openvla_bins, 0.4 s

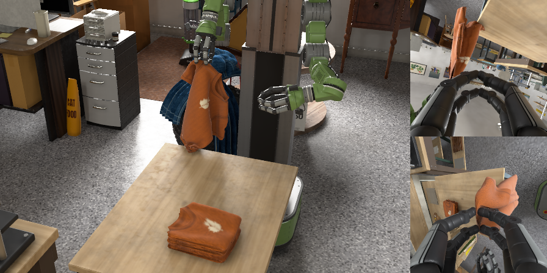R -11 -274 1802, -17 99 2, 28 3 96, 0, tips 19 -10 144, 18 5 142, -18 8 143, -18 -6 143. L 204 -120 1760, -96 18 21, -2 72 -70, 0, tips 18 4 146, 18 -5 147, -18 -4 144, -18 6 144. Base. Camera 1024, 1 -86 -50

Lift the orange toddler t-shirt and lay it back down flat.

128 128 128 128 128 128 0 128 128 128 128 128 128 128 128 128 128 128 128 162 145 154 94 169 127 0 128 128 128 128 128 128 128 128 128 128 128 128 128 128 128
